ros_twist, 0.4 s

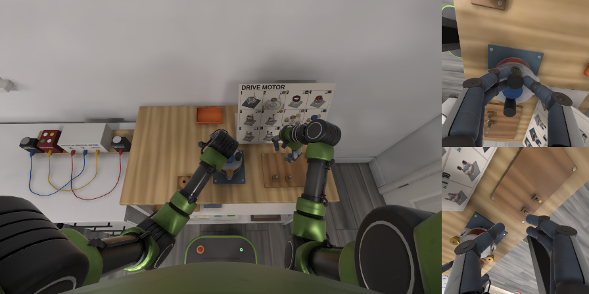R 469 -246 1054, 0 0 -100, -70 -72 0, 35, tips 0 -27 146, 12 26 147, -12 26 147. L 487 0 996, 1 2 -100, 100 8 1, 18, tips 0 20 145, 12 -15 147, -12 -16 146. Base. Head 0 62. Camera 97 -1 1803, 47 0 -88, 0 -100 0

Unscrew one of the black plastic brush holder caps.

right_twist: {linear: {x: 0.000, y: 0.000, z: 0.000}, angular: {x: 0.00, y: 0.00, z: 0.00}}
right_gripper: {position: 0.035}
right_thumb: {thumb_x: 0.000, thumb_y: 0.000, thumb_z: 0.000}
right_index: {index_x: 0.000, index_y: 0.000, index_z: 0.000}
right_middle: {middle_x: 0.000, middle_y: 0.000, middle_z: 0.000}
left_twist: {linear: {x: 0.000, y: -0.001, z: 0.000}, angular: {x: 0.00, y: 0.00, z: 0.76}}
left_gripper: {position: 0.003}
left_thumb: {thumb_x: 0.000, thumb_y: 0.000, thumb_z: 0.000}
left_index: {index_x: 0.000, index_y: 0.000, index_z: 0.000}
left_middle: {middle_x: 0.000, middle_y: 0.000, middle_z: 0.000}
cmd_vel: {linear: {x: 0.000, y: 0.000}, angular: {z: 0.000}}
head: {pan: 0.00, tilt: 0.00}
